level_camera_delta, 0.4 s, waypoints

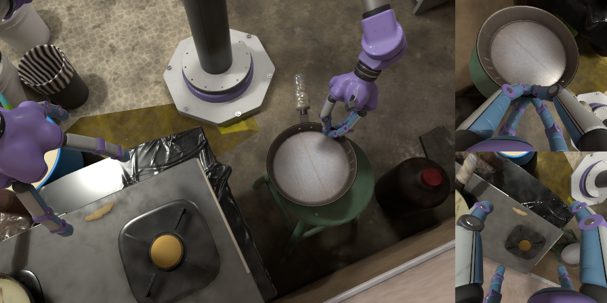R -340 542 162, 0 100 0, 98 0 20, 195, tips 0 -110 179, 109 0 179, 0 109 179, -109 0 179. L 222 889 363, -33 83 -45, -88 -45 -18, 5, tips 0 9 179, 10 0 179, -1 -15 176, -14 -3 176. Camera 1411, -8 94 32, 100 8 0

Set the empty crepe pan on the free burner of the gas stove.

R500500500500500500500 L497459497499500501495t500480486i470500478m501523485r522504485
